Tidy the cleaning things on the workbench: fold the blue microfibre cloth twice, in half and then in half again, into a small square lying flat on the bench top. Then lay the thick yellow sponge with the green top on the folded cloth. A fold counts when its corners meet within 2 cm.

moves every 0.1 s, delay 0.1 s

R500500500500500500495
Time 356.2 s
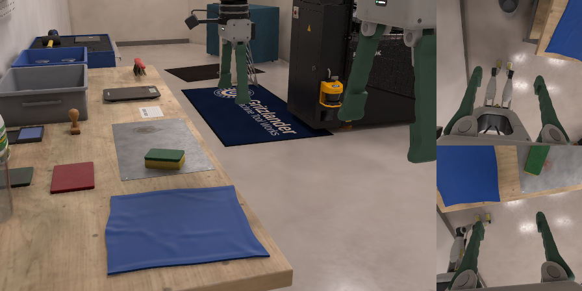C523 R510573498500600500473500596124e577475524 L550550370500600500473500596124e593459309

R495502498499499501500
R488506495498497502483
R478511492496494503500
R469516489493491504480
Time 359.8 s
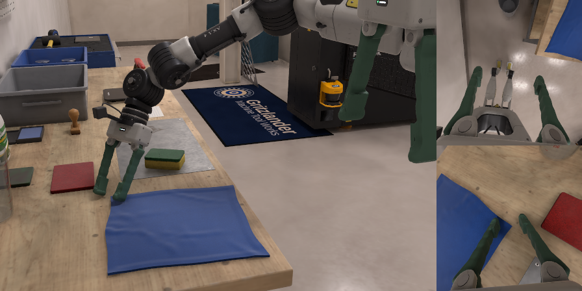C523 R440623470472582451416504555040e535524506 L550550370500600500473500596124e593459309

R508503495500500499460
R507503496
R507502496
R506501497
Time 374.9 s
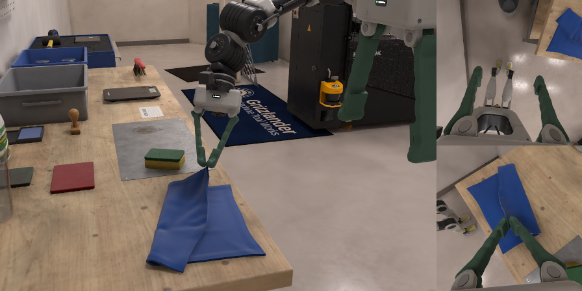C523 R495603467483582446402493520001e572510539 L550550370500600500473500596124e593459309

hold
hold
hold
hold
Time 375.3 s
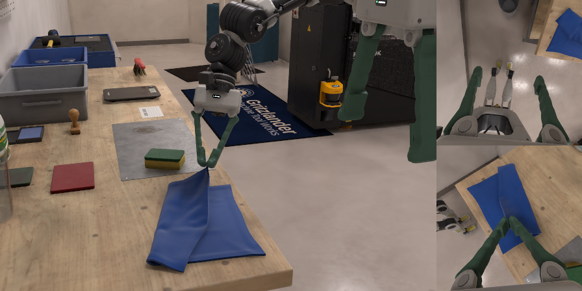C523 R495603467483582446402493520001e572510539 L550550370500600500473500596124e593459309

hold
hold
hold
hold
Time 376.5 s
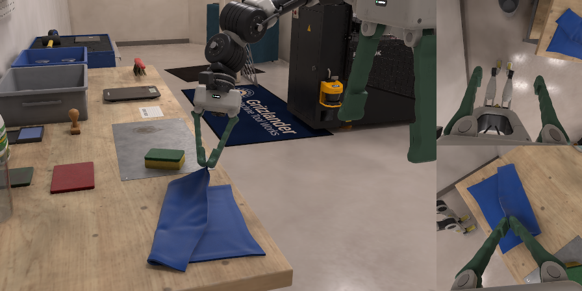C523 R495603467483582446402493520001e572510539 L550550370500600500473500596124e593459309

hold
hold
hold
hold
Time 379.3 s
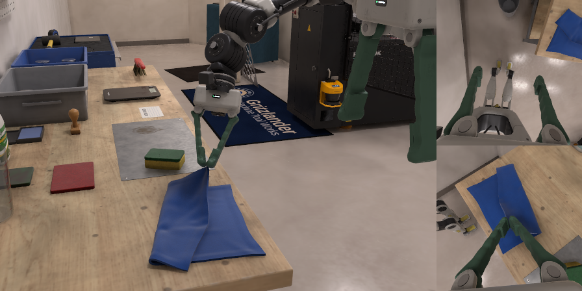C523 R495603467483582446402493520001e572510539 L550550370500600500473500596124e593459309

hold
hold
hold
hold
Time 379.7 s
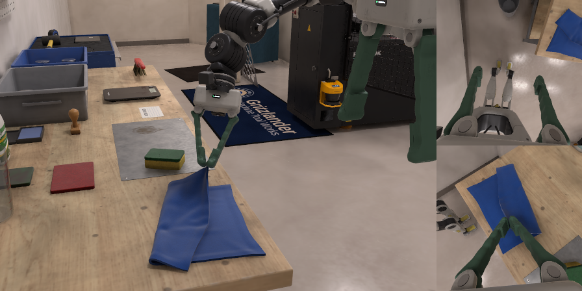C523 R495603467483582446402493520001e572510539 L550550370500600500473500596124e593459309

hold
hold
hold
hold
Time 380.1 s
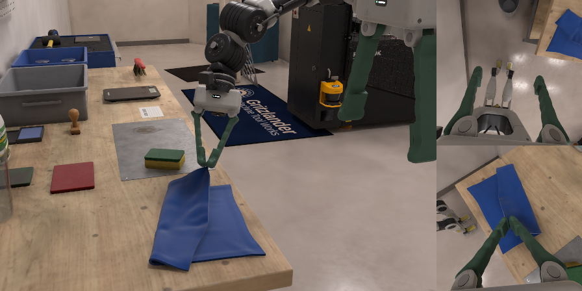C523 R495603467483582446402493520001e572510539 L550550370500600500473500596124e593459309

hold
hold
hold
hold
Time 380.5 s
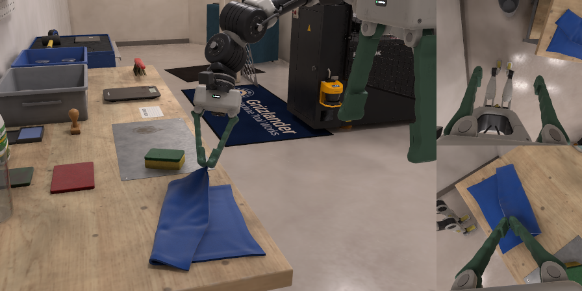C523 R495603467483582446402493520001e572510539 L550550370500600500473500596124e593459309

hold
hold
hold
hold
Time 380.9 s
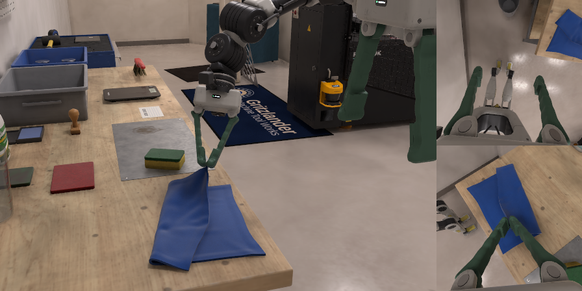C523 R495603467483582446402493520001e572510539 L550550370500600500473500596124e593459309

hold
hold
hold
hold
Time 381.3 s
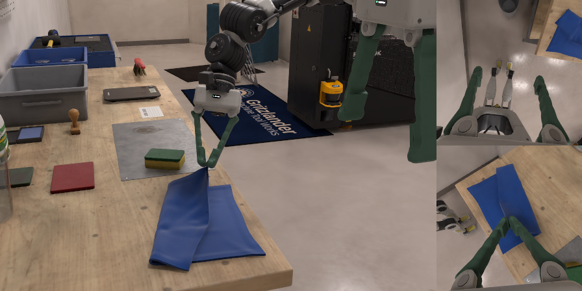C523 R495603467483582446402493520001e572510539 L550550370500600500473500596124e593459309

hold
hold
hold
hold
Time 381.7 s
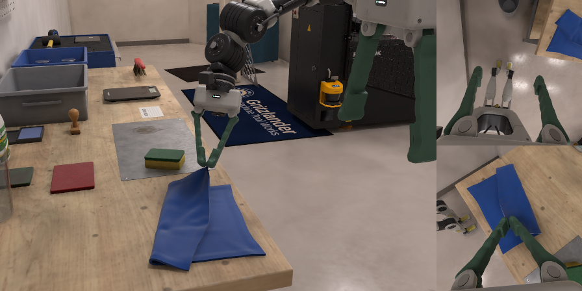C523 R495603467483582446402493520001e572510539 L550550370500600500473500596124e593459309

hold
hold
hold
hold
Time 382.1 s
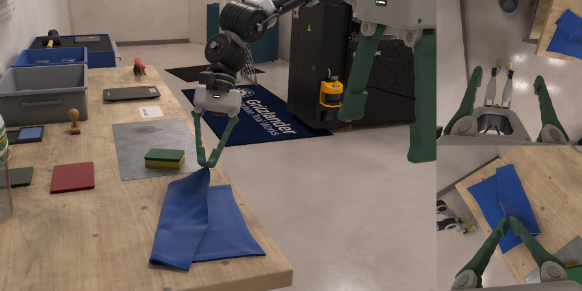C523 R495603467483582446402493520001e572510539 L550550370500600500473500596124e593459309

hold
hold
hold
hold
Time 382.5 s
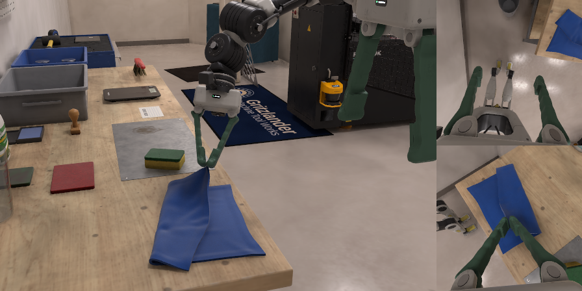C523 R495603467483582446402493520001e572510539 L550550370500600500473500596124e593459309

hold
hold
hold
hold
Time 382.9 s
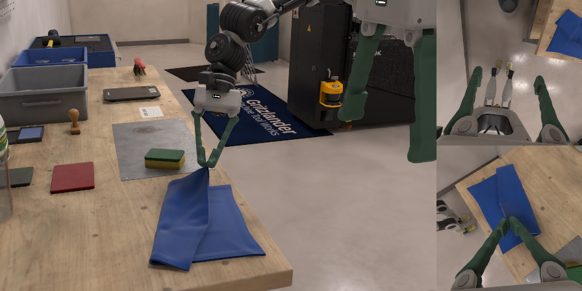C523 R495603467483582446402493520001e572510539 L550550370500600500473500596124e593459309

hold
hold
hold
hold
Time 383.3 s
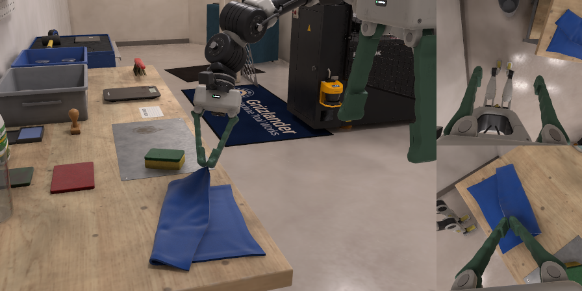C523 R495603467483582446402493520001e572510539 L550550370500600500473500596124e593459309

hold
hold
hold
hold
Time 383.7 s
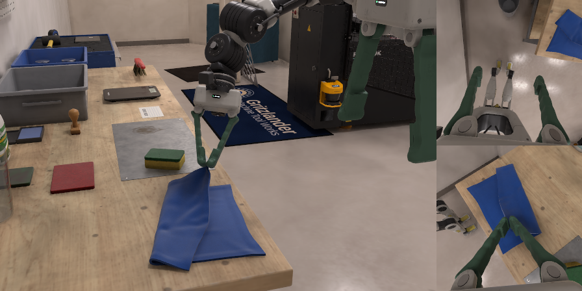C523 R495603467483582446402493520001e572510539 L550550370500600500473500596124e593459309

hold
hold
hold
hold
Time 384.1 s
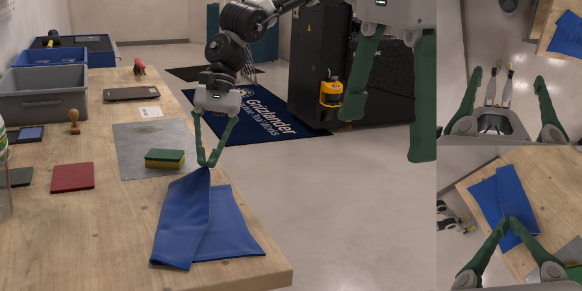C523 R495603467483582446402493520001e572510539 L550550370500600500473500596124e593459309

hold
hold
hold
hold
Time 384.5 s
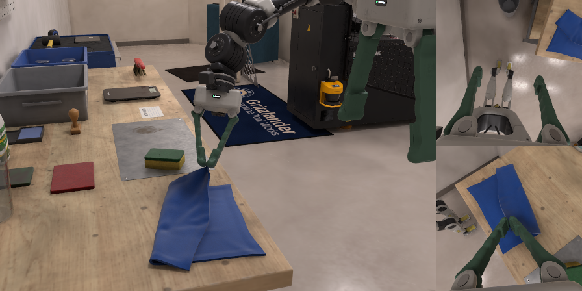C523 R495603467483582446402493520001e572510539 L550550370500600500473500596124e593459309

hold
hold
hold
hold
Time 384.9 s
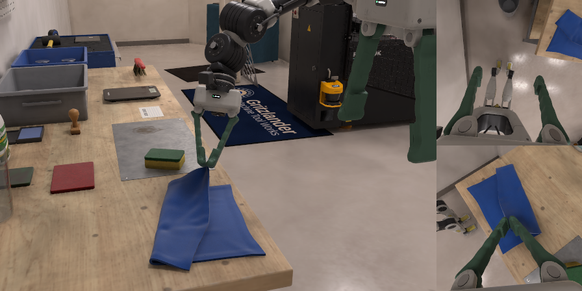C523 R495603467483582446402493520001e572510539 L550550370500600500473500596124e593459309

hold
hold
hold
hold
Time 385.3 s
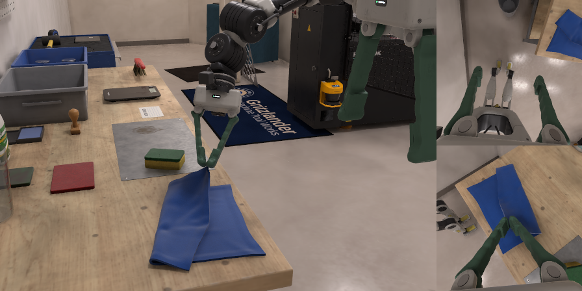C523 R495603467483582446402493520001e572510539 L550550370500600500473500596124e593459309

hold
hold
hold
hold
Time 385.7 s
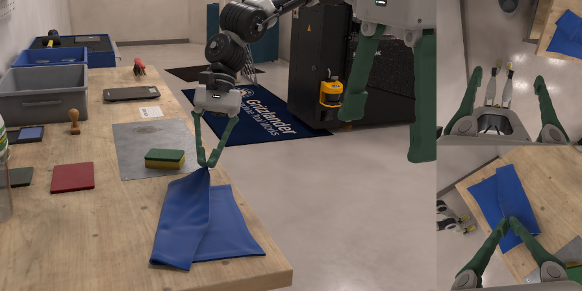C523 R495603467483582446402493520002e572510539 L550550370500600500473500596124e593459309

hold
hold
hold
hold
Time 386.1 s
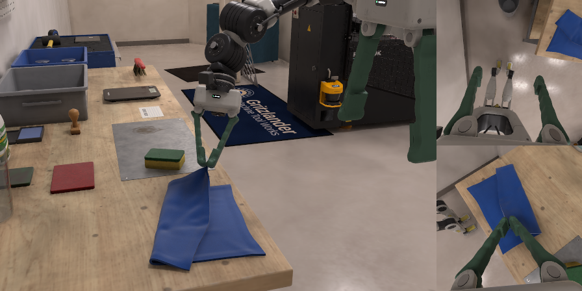C523 R495603467483582446402493520001e572510539 L550550370500600500473500596124e593459309

hold
hold
hold
hold
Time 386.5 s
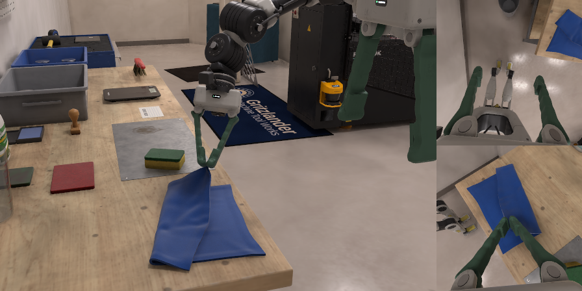C523 R495603467483582446402493520002e572510539 L550550370500600500473500596124e593459309

hold
hold
R504502503500497500500
R509505506500493500500
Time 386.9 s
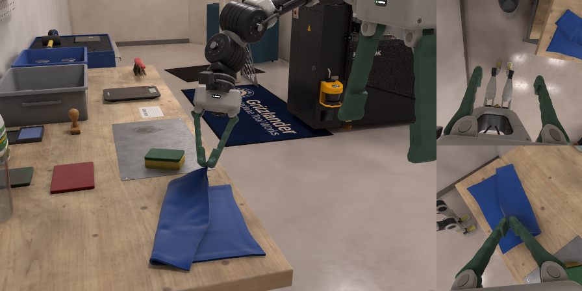C523 R495603467483582446402493520001e572510539 L550550370500600500473500596124e593459309

R511506508500492500500
R511506508501491500500
R510506508501491501500
R510507509500492500500
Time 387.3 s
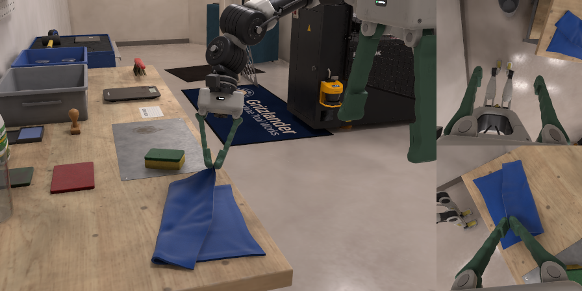C523 R499606470489583445401492509001e573510540 L550550370500600500473500596124e593459309

R507507508500493500500
R505507508500493500500
R504507508500494500500
R503506508500494500500
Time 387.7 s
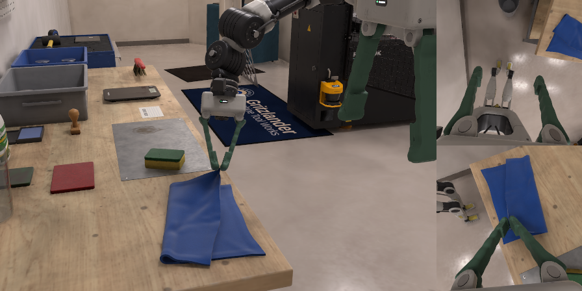C523 R502609473495582444400492497001e573510539 L550550370500600500473500596124e593459309

R503507508500494501500
R503507508500495501500
R504507508500495500500
R503506507500495500500
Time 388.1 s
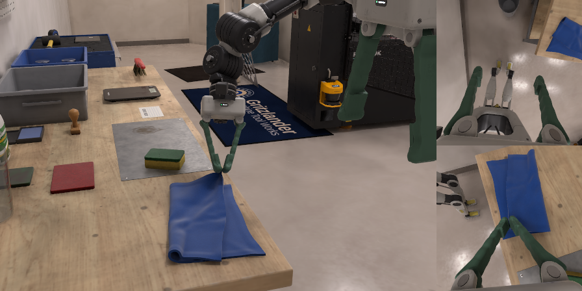C523 R504612477499582443401491489001e571509538 L550550370500600500473500596124e593459309

R501503504
R500501501500499500500
hold
hold
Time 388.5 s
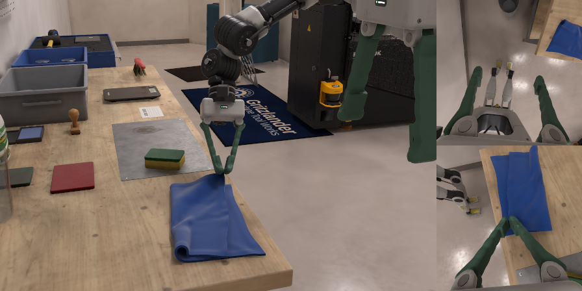C523 R504613479502582443402491484001e569509537 L550550370500600500473500596124e593459309

hold
hold
hold
hold
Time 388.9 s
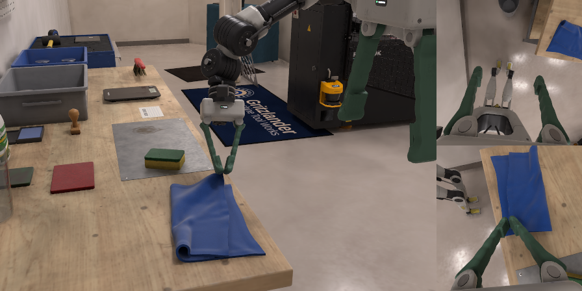C523 R504613479502582443402491484001e569509537 L550550370500600500473500596124e593459309

hold
hold
hold
hold
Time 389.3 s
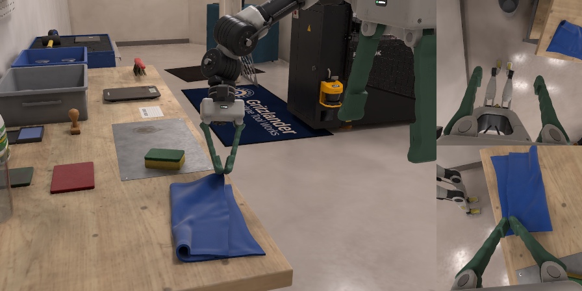C523 R504613479502582443402491484001e569509537 L550550370500600500473500596124e593459309

hold
hold
hold
hold
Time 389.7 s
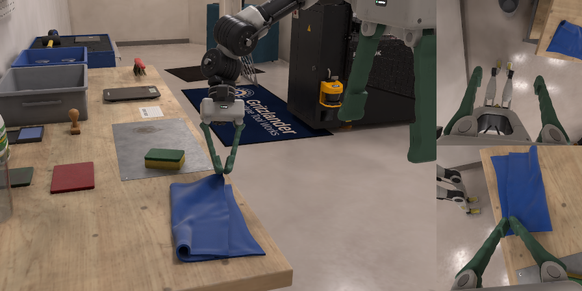C523 R504613479502582443402491484001e569509537 L550550370500600500473500596124e593459309

hold
hold
hold
hold
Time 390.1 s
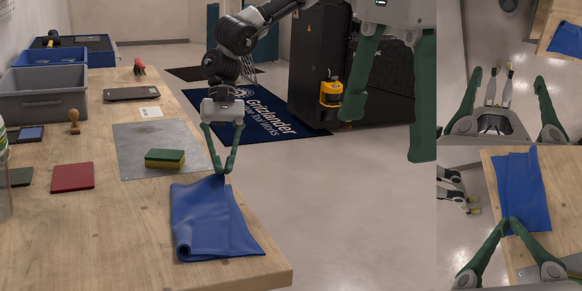C523 R504613479502582443402491484001e569509537 L550550370500600500473500596124e593459309

hold
hold
hold
hold
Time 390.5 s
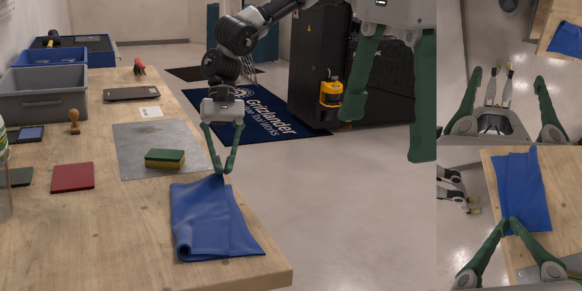C523 R504613479502582443402491484001e569509537 L550550370500600500473500596124e593459309

hold
hold
hold
hold
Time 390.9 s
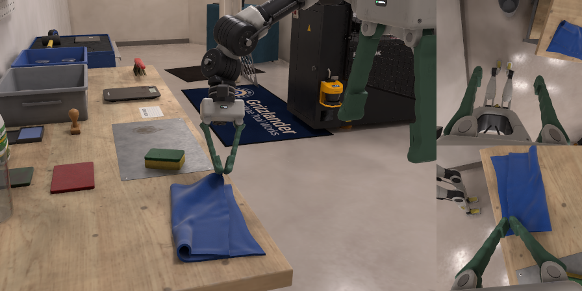C523 R504613479502582443402491484001e569509537 L550550370500600500473500596124e593459309

hold
hold
hold
hold
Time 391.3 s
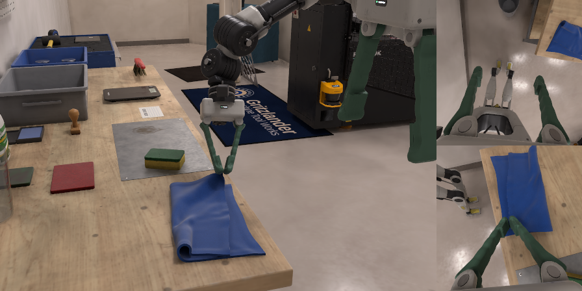C523 R504613479502582443402491484001e569509537 L550550370500600500473500596124e593459309

hold
hold
hold
hold
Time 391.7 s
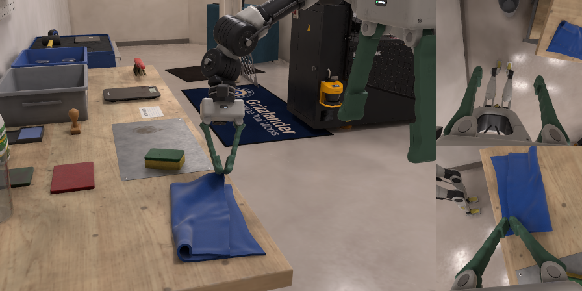C523 R504613479502582443402491484001e569509537 L550550370500600500473500596124e593459309

hold
hold
hold
hold
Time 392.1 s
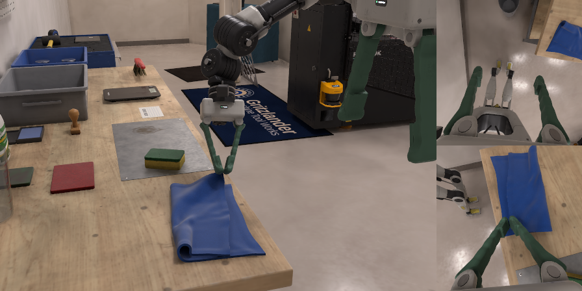C523 R504613479502582443402491484001e569509537 L550550370500600500473500596124e593459309

hold
hold
hold
hold
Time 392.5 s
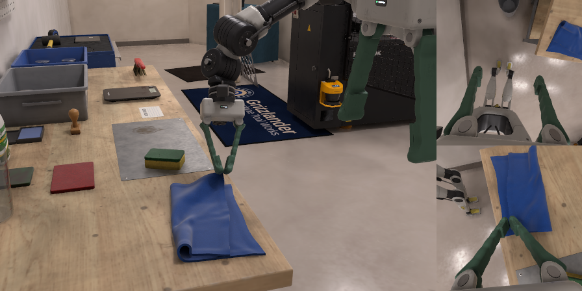C523 R504613479502582443402491484001e569509537 L550550370500600500473500596124e593459309

hold
hold
hold
hold
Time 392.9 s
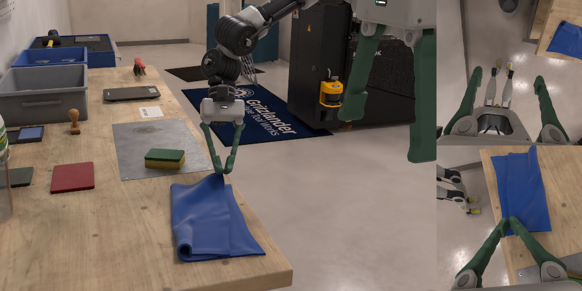C523 R504613479502582443402491484001e569509537 L550550370500600500473500596124e593459309

hold
hold
hold
hold
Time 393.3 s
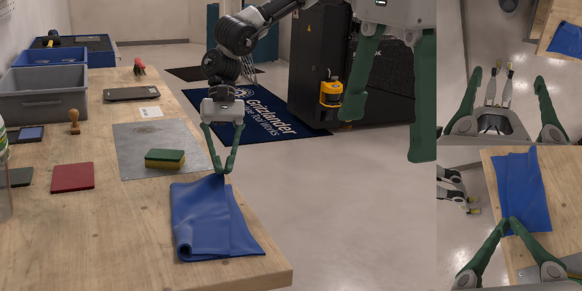C523 R504613479502582443402491484001e569509537 L550550370500600500473500596124e593459309

hold
hold
hold
hold
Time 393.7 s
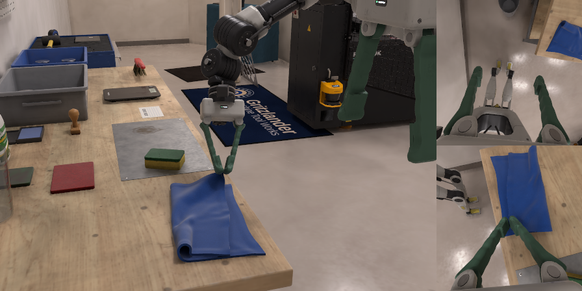C523 R504613479502582443402491484002e569509537 L550550370500600500473500596124e593459309

hold
hold
hold
hold
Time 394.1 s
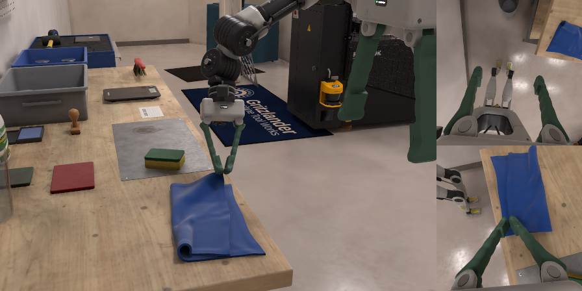C523 R504613479502582443402491484001e569509537 L550550370500600500473500596124e593459309

hold
hold
hold
hold
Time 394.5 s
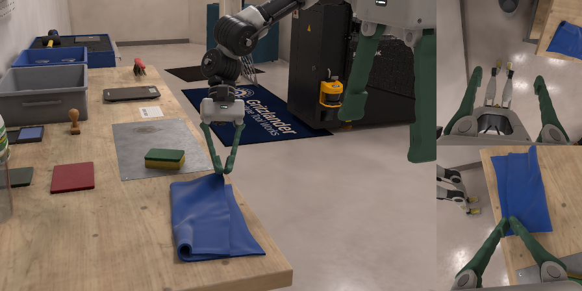C523 R504613479502582443402491484002e569509537 L550550370500600500473500596124e593459309

hold
hold
hold
hold
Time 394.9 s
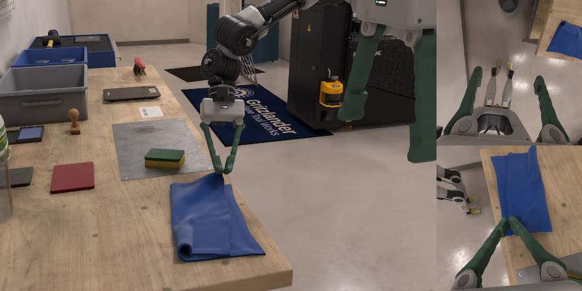C523 R504613479502582443402491484001e569509537 L550550370500600500473500596124e593459309

hold
hold
hold
hold
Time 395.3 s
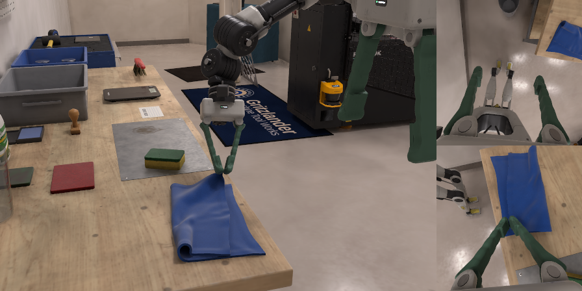C523 R504613479502582443402491484001e569509537 L550550370500600500473500596124e593459309

hold
hold
hold
hold
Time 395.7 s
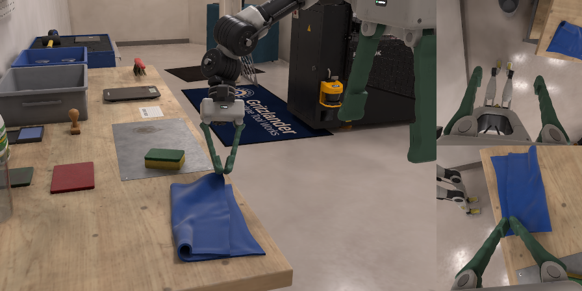C523 R504613479502582443402491484001e569509537 L550550370500600500473500596124e593459309

hold
hold
hold
hold
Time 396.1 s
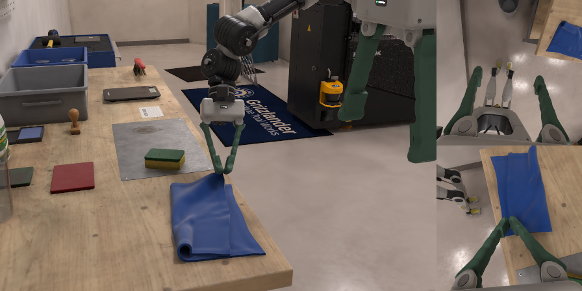C523 R504613479502582443402491484001e569509537 L550550370500600500473500596124e593459309

hold
hold
hold
hold
